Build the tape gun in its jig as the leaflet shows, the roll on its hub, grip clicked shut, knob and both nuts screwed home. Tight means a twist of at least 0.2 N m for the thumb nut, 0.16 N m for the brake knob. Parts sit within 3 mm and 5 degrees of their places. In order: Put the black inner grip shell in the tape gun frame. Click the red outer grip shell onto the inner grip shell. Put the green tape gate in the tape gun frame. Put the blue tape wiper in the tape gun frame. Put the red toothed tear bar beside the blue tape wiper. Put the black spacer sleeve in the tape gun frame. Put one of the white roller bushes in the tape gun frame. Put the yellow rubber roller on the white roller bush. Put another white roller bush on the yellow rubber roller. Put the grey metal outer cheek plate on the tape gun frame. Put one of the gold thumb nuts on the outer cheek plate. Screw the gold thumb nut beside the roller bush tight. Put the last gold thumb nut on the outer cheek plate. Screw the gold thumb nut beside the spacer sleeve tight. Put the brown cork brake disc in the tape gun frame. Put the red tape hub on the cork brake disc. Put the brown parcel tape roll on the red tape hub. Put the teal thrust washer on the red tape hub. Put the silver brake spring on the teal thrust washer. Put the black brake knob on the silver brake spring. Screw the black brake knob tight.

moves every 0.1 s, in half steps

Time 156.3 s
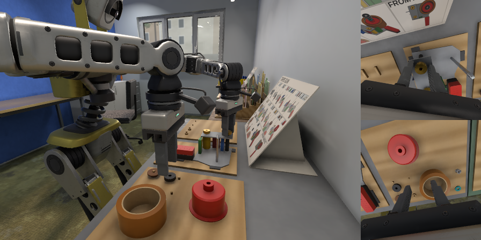C517 R493554335500600500472500404044e430492300 L542564405501600500432500426034e516503473

L502500499500390500500
L500500500500388500500
L498500501500388500500
L500502500500388500500
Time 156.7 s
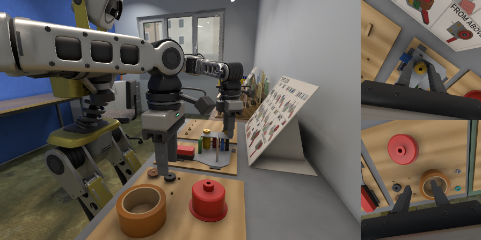C517 R493554335500600500472500404044e430492300 L542564405500600500521500402034e516504472

L500502500500386500500
L500500500500386500500
L500500500500388500500
L500500500499388498500
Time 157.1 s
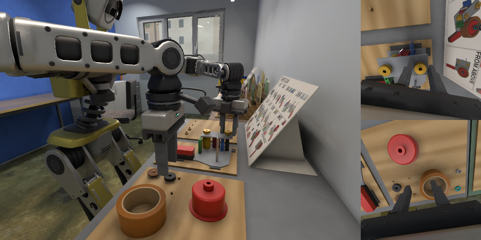C517 R493554335500600500472500404044e430492300 L542564405500600501588500452034e516505472

L500500500499388498500
L500500500500388500500
L500500500500388500500
L500500500500388500500
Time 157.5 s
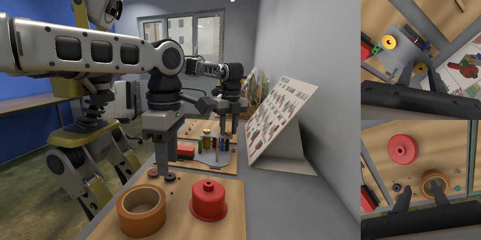C517 R493554334500600500472500404044e430492300 L542564405500600500594500534034e516506472

L501500502500388500500
L501500502500388500500
L500500500500388500500
L500500500500388500500
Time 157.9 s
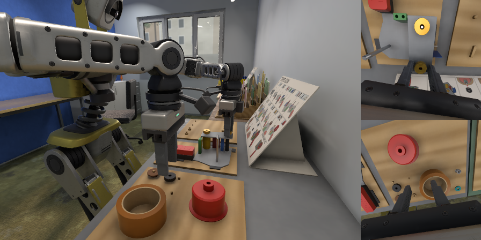C517 R493554335500600500472500404044e430492300 L542564406500600500546500589034e516507472

L500500500500388500500
L500500500500388500500
L500500500500388500500
L497500500500388500500
